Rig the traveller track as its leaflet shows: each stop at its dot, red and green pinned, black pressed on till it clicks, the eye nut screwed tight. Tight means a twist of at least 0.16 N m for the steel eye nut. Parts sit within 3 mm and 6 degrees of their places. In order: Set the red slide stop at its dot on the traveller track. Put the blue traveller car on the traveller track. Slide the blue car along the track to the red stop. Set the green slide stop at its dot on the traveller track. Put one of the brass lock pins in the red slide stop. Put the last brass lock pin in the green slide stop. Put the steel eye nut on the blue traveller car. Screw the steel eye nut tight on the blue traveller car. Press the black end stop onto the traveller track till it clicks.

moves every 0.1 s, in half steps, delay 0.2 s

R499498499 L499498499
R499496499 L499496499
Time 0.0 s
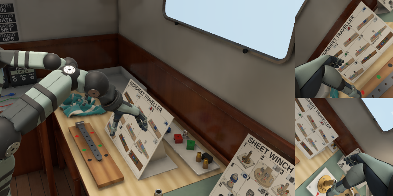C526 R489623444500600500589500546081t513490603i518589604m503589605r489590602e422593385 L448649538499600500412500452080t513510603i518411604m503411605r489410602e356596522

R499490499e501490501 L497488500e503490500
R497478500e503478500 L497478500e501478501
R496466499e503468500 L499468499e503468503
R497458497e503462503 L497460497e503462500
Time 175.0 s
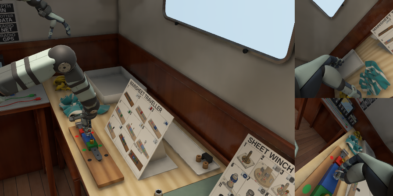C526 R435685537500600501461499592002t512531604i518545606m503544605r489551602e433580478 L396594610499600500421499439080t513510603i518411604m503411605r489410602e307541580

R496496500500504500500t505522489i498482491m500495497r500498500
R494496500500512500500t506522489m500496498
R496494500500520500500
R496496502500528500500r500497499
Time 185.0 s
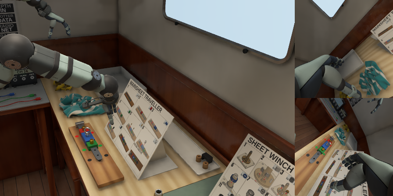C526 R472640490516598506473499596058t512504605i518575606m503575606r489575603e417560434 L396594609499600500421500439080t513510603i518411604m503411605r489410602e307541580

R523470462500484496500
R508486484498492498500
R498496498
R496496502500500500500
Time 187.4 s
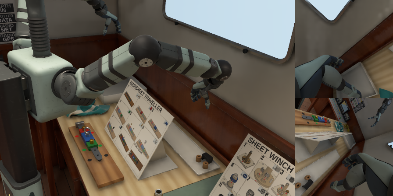C526 R559631506517598512445499584058t512504605i518575606m503575606r489575603e502563456 L460594629499600500428499431080t513510603i518411604m503411605r489410602e374541590

B511493503
hold
hold
hold
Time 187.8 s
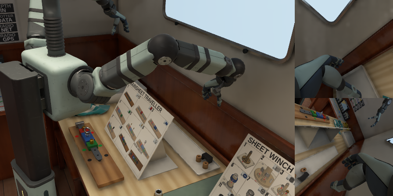C526 R570631511516598512444499583058t512504605i518575606m503575606r489575603e513563460 L469594632499600500429499430080t513510603i518411604m503411605r489410602e383541592

hold
hold
hold
hold
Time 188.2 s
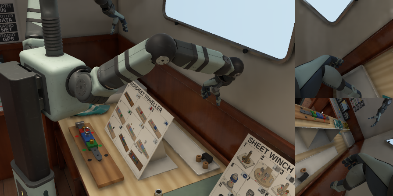C526 R569630511517598513444499583058t512504605i518575606m503575606r489575603e513564460 L467594632500600500429500430080t513510603i518411604m503411605r489410602e383541592

hold
hold
hold
R496524502
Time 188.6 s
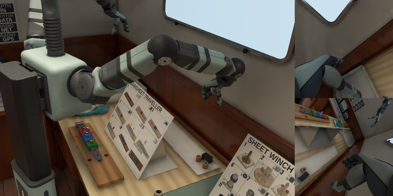C526 R570631511517598512444499583058t512504605i518575606m503575606r489575603e513564460 L469594632499600500429499430080t513510603i518411604m503411605r489410602e384541592

R498556502
R498590500
R500612500
R498626498
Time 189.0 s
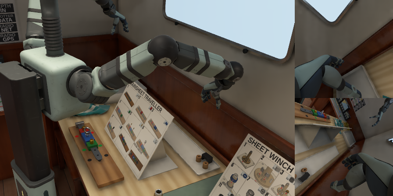C526 R569636511517598512444499583058t512504605i518575606m503575606r489575603e515565460 L468594632499600500429500430080t513510603i518411604m503411605r489410602e384541592

R496628496
R496620498
R500610502
R504600504500502498500
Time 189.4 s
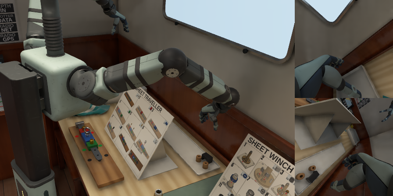C526 R570662511516598512444499583058t512504605i518575606m503575606r489575603e523577464 L469594632499600500429499430080t513510603i518411604m503411605r489410602e384541592

R507586507
R507568509
R507550509
R504524504
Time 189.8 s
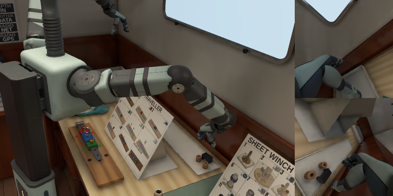C526 R571684512517598512444499583058t512504605i518575606m503575606r489575603e528592468 L468594632499600500429500430080t513510603i518411604m503411605r489410602e384541592

R498506502
R496498500
hold
hold
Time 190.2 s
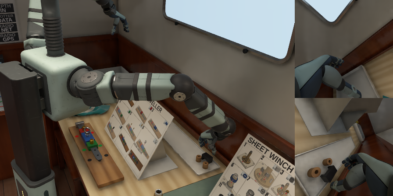C526 R572691513517598512444499583058t512504605i518575606m503575606r489575603e530599470 L469594632499600500429499430080t513510603i518411604m503411605r489410602e384541592

hold
R496496502
R496494504
hold
hold
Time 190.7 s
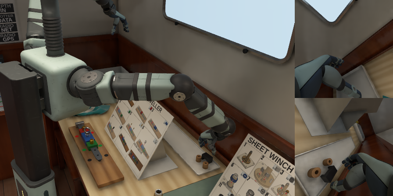C526 R572691513517598512444499583058t512504605i518575606m503575606r489575603e530599470 L469594632499600500429499430080t513510603i518411604m503411605r489410602e384541592

hold
R498524502498498500500
R498550504498496500500
R498558504500496500500
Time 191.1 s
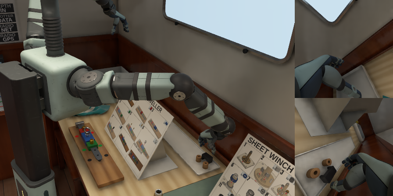C526 R572691513517598512444499583058t512504605i518575606m503575606r489575603e530598470 L468594632499600500429499430080t513510603i518411604m503411605r489410602e384541592

R498548504
R498528502
R498510502
hold
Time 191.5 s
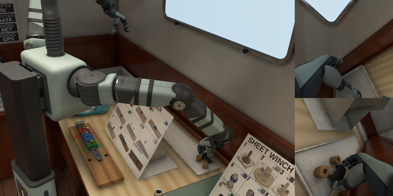C526 R572702514517598512443500582058t512504605i518575606m503575606r489575603e531609473 L469594632499600500429499430080t513510603i518411604m503411605r489410602e384541592

hold
hold
hold
Rt500502500i500498500m500497500r500497500
Rt500505500i500494500m500493500r500494500
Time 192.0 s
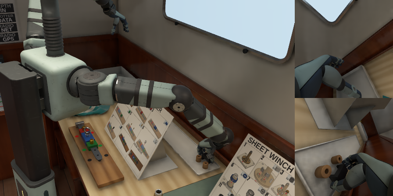C526 R572703514517598512443500582058t512504605i518575606m503575606r489575603e531611473 L468594632499600500429500430080t513510603i518411604m503411605r489410602e384541592

Rt500509500i500491500m500490500r500490500
Rt500510500i500489500m500489500r500489500
Rt500510500i500490500m500495500r500495500
Rt500500499i500495500m500499500r500495500
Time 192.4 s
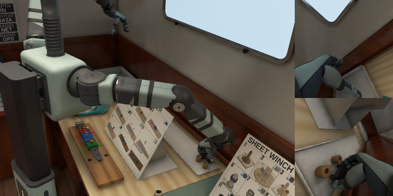C526 R573704514517598512443500582049t512508605i518570606m503569606r489569603e531611473 L468594632499600500429499430080t513510603i518411604m503411605r489410602e384541592

Rt501513498i500493499m500496499r500496500
R496496500t503529492i500485496m500491497
R496484498t504541485i499478493m500487496
R496464498t504539486
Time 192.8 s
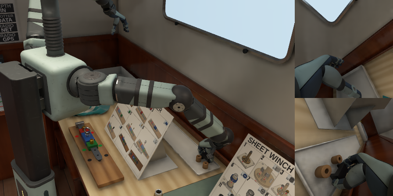C526 R573703514517598512443500582041t512511605i518564606m503565606r489561603e531611473 L468594632499600500429499430080t513510603i518411604m503411605r489410602e384541592

R492440497t504539485i499474492m501485495r500498500
R484416494m501484495r500497500e492422477
R481396492t504538486i500475493m501485496
R481384490t503535487i500476493m500486496
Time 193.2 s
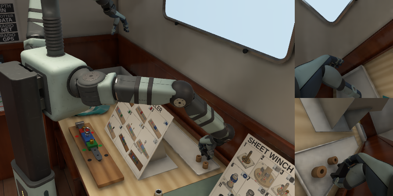C526 R572697514517598512443500582038t513514604i517564605m503564605r489559603e531604472 L469594632499600500429499430080t513510603i518411604m503411605r489410602e384541592

R487380493t502533489i500478494m500487496
R492380497t502530491i500480495m500487497
R496378498t502528492i499481496m501488497
R498376498t502527493i499482496
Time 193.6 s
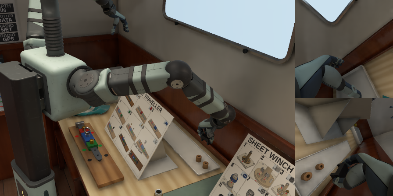C526 R569677512517598513443500582038t513514604i518564605m503564605r489556603e526584466 L468594632499600500429499430080t513510603i518411604m503411605r489410602e384541592

R498374498t502526493
R496378498t502525493i500483496m500489497
R496392500t502525494
R496416504t502526493
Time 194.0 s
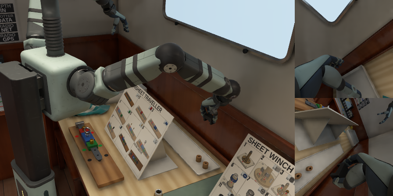C526 R569648511517598512443500582038t513514604i517564606m504564606r489556603e518570462 L469594632499600500429499430080t513510603i518411604m503411605r489410602e384541592

R498446504t502529492i499481496m500488497
R498476502t502530491i499481495
R498494502t502531491i499480495
Rt502530491
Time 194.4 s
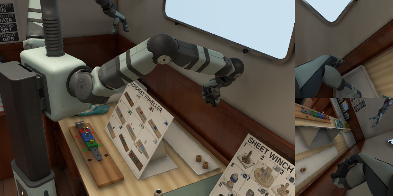C526 R569630512517598512443500582038t513513604i518564605m503564606r489556603e514563461 L468594632499600500429500430080t513510603i518411604m503411605r489410602e384541592

hold
hold
hold
hold
R496498500
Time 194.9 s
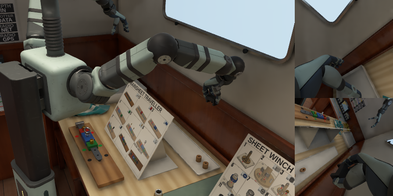C526 R569630512517598512443500582038t512514604i517564605m503564606r489556603e513563461 L468594632499600500429499430080t513510603i518411604m503411605r489410602e384541592

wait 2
B498501500
B491503498
B481507497
B471511495
B462514494
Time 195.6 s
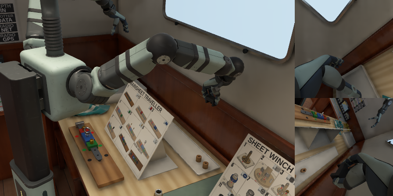C526 R568630511517598512443500582038t512514604i517564605m503564606r489556603e512563460 L468595631499600500428499430080t513510603i518411604m503411605r489410602e382541592

R486492497 B454517492
B447520491
B441523490
B438524490
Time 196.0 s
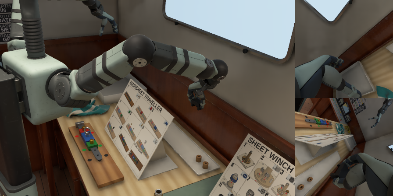C526 R550630500517598512444500583038t512514604i517564605m503564606r489556603e496563452 L452594622499600500427500431080t513510603i518411604m503411605r489410602e368541586

B436524490
B436524489
B437524489
B439523490
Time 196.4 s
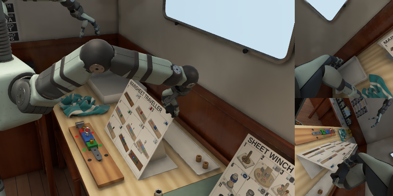C526 R524630485518598511447500585038t512514604i517564605m503564606r489556603e469563438 L429594610499600500425499434080t513510603i518411604m503411605r489410602e346541576

B443521491
B451518492
Rt501530491i500481495m501488496 B457516493
B466513494
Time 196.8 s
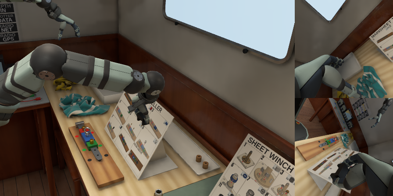C526 R498629471518598511449500586038t512514604i517564605m503564606r489556603e442563426 L407594599499600500423500436080t513510603i518411604m503411605r489410602e323541567

B475510495
B486506497
hold
hold
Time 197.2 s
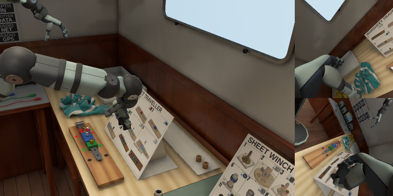C526 R484629464518598511451500587038t511514604i517564605m503564605r489556603e426564419 L396594593500600500422500437080t513510603i518411604m503411605r489410602e309542563

hold
hold
hold
hold
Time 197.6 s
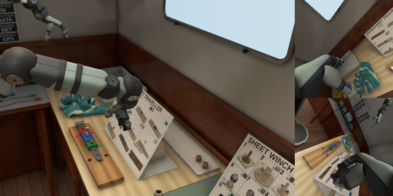C526 R485630464518598510451500587038t511514604i517564605m503564605r489556603e424564419 L397595594499600500422499437080t513510603i518411604m503411605r489410602e308542562

hold
Rt504530491i500481495
hold
hold
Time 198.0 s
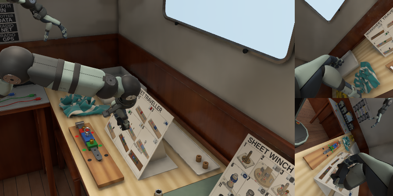C526 R484630463518598511451500587038t511514604i517564605m503564605r489556603e424563418 L395594593499600500422500437080t513510603i518411604m503411605r489410602e308541562

R486514516500516500500
R472530534500534500500
R456552556500552500500
R448568570500566500500
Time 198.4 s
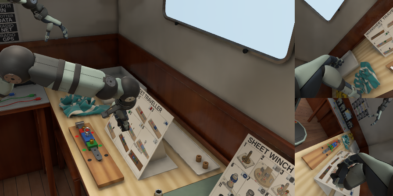C526 R483632466518598509458500591038t512513604i518564605m504564605r489556603e423563418 L396594593499600500422499437080t513510603i518411604m503411605r489410602e308541562

R442576576500574498500
R442576578500578498500
R442578578500578500500
R442580580500578500500
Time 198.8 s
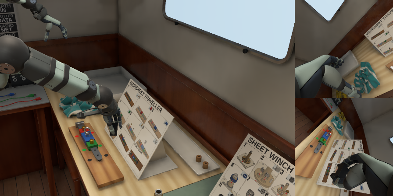C526 R472647480521598499505500600038t512513604i518564605m504564605r489556603e419557420 L396594593499600500422500437080t513510603i518411604m503411605r489410602e308541562

R446576574500574498500
R450570570500570498500e526520648
R456570566500564498500e514536660
R460574560502558500500
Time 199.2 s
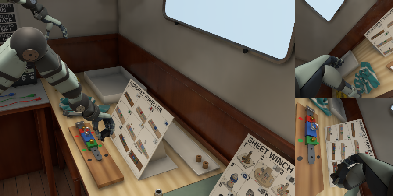C526 R461664495517598487557501582038t512513604i518564605m504564605r489556603e424556441 L396594593499600500422499437080t513510603i518411604m503411605r489410602e308541562

R466582550502548500500
R474582534502534498500
R484574516502520498500
R492562504502510500500
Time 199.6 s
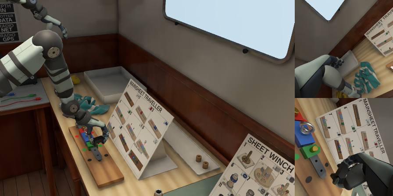C526 R454680507511598482584500555038t512513604i518564605m504564605r489556603e425567473 L396594594499600500422499437080t513510603i518411604m503411605r489410602e308541562

R498542498
R498524498
hold
Rt504531491
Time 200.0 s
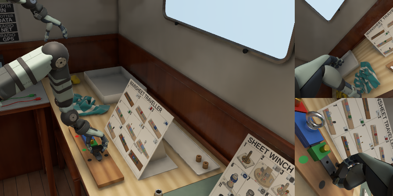C526 R452692509510598482587500549038t512513604i518564605m504564605r489556603e426579484 L396594593499600500422499437080t513510603i518411604m503411605r489410602e308541562

hold
hold
R500500498
hold
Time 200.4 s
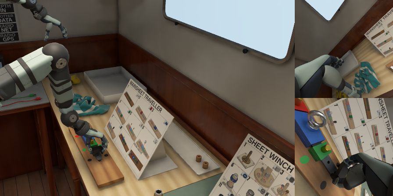C526 R452692509511598482587500549038t513513604i518564605m504564605r489556603e426580484 L396594594499600500422500437080t513510603i518411604m503411605r489410602e308541562

hold
R500502498
R500506498500502500500
R500508498
R498508498
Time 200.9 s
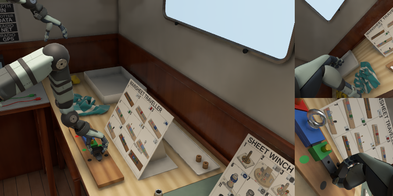C526 R452693509510598482587500549038t513513604i518564605m504564605r489556603e426580484 L396594594499600500422499437080t513510603i518411604m503411605r489410602e308541562

R498506498
R498506498
R498506498
R498506498
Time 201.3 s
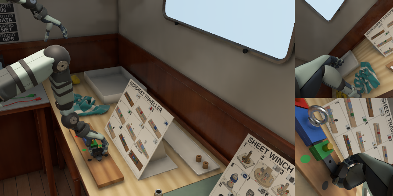C526 R452695509510598482587500549038t513513604i518564605m504564605r489556603e427582485 L396594594499600500422499437080t513510603i518411604m503411605r489410602e308541562

R498508498
R498506498
hold
hold
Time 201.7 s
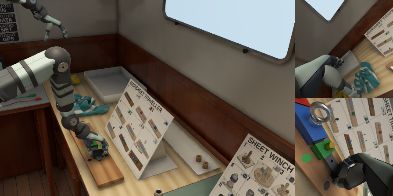C526 R453697509510598482587500549038t513513604i518564605m504564605r489556603e427583485 L396594594499600500422499437080t513510603i518411604m503411605r489410602e308541562

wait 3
R500500498
hold
hold
R500498498
R500500498
R498502498
R498504498
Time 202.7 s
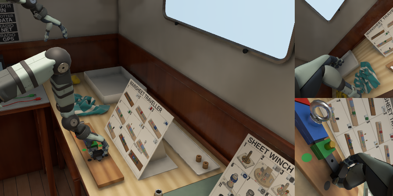C526 R453697508510598482587500549038t513513604i518564605m504564605r489556603e427584485 L396594594499600500422500437080t513510603i518411604m503411605r489410602e308541562

R500504498
R500504498
R500504498
R500502498
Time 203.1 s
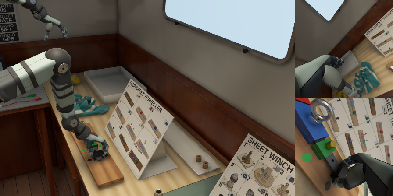C526 R453698508510598482587500549038t513513604i518564605m504564605r489556603e427585486 L396594594499600500422500437080t513510603i518411604m503411605r489410602e308541562

R500496498
R498494498
hold
hold
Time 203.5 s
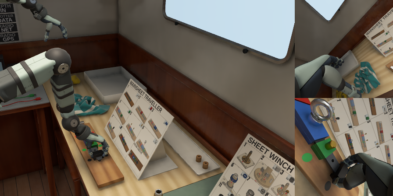C526 R453698508510598482587500549038t513513604i518564605m504564605r489556603e427585486 L396594594499600500422499437080t513510603i518411604m503411605r489410602e308542562

hold
R500494498t501521496i499487498m500492499
Rt500505500i500497500m500498500
R498492498t500499500i500501500m500501500
R498488498r500501500
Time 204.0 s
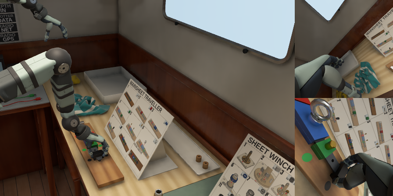C526 R453698508510598482587500549038t513513605i518564605m504564605r489556603e427584486 L396594594499600500422499437080t513510603i518411604m503411605r489410602e308541562

R496466496504500502500t500500499i500501500r500502500
R494440494510500506500i500501500m500501500
R476412484518500510500t500497500i500503500m500504500r500505500
R458396472522500512500t500493500i500507500m500507500r500510500
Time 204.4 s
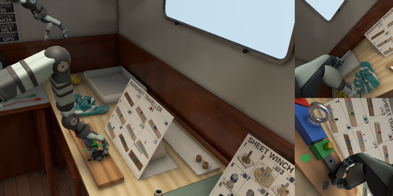C526 R453696508510598482587500549042t514511605i518566606m504566606r489557603e427581484 L396594594499600500422499437080t513510603i518411604m503411605r489410602e308541562

R454410470520500512500t499492500i499509500m500510500r500515500
R462440474514500508500t499491500i499510500m500510500r500516500
R480472484508500504500t499495500i499506500m500506500
R494490496
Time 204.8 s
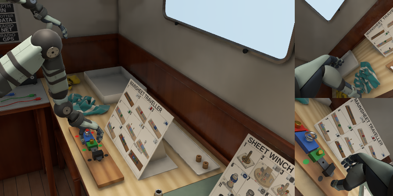C526 R446675504503600497587499549054t513506604i518572606m504572606r489567603e425563467 L396594593499600500422500437080t513510603i518411604m503411605r489410602e308541562

R500498502500500502500
hold
hold
hold
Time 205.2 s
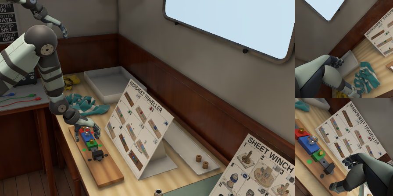C526 R443672503500600500587500549064t512501604i517578606m504578606r489577603e424560462 L396594594499600500422499437080t513510603i518411604m503411605r489410602e308542562

hold
R498500498
hold
hold
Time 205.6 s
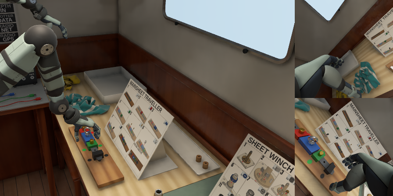C526 R443672503500600500587500549064t512501604i517578606m504578606r489578603e424560462 L396594593499600500422500437080t513510603i518411604m503411605r489410602e308541562

hold
hold
hold
hold
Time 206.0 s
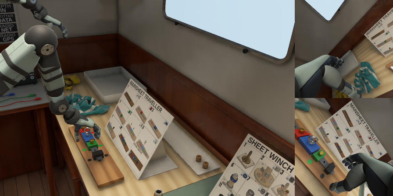C526 R443672503500600500587500549064t512501604i517578606m504578606r489578603e424560462 L396594594499600500422499437080t513510603i518411604m503411605r489410602e308541562

hold
hold
hold
hold
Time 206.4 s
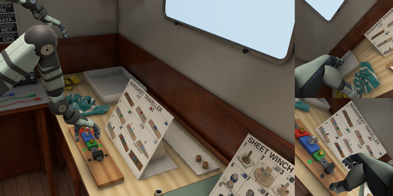C526 R443672503500600500587500549064t512501604i517578606m504578606r489578603e424560462 L396594593499600500422499437080t513510603i518411604m503411605r489410602e308541562

hold
hold
hold
hold
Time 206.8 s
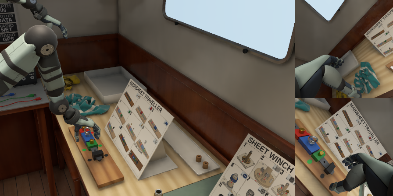C526 R443672503500600500587500549064t512501604i517578606m504578606r489578603e424560462 L396594593499600500422499437080t513510603i518411604m503411605r489410602e308541562

done
